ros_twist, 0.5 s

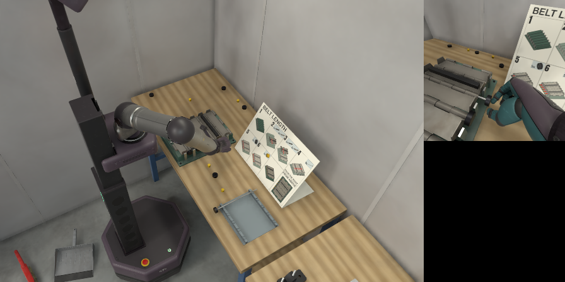R 451 -94 62, -2 47 -88, 100 3 0, 4, tips 15 33 124, 15 60 126, 6 44 74, -10 40 66, -21 39 59. Base. Camera -173 -1131 1488, 32 57 -75, 87 -49 1

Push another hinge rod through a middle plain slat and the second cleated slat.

twist: {linear: {x: -0.001, y: 0.035, z: 0.001}, angular: {x: 0.00, y: 0.00, z: 0.00}}
gripper: {position: 0.004}
thumb: {thumb_x: 0.000, thumb_y: 0.000, thumb_z: 0.000}
index: {index_x: 0.000, index_y: 0.000, index_z: 0.000}
middle: {middle_x: 0.000, middle_y: 0.000, middle_z: 0.000}
ring: {ring_x: 0.000, ring_y: 0.000, ring_z: 0.000}
little: {little_x: 0.000, little_y: 0.000, little_z: 0.000}
cmd_vel: {linear: {x: 0.000, y: 0.000}, angular: {z: 0.000}}
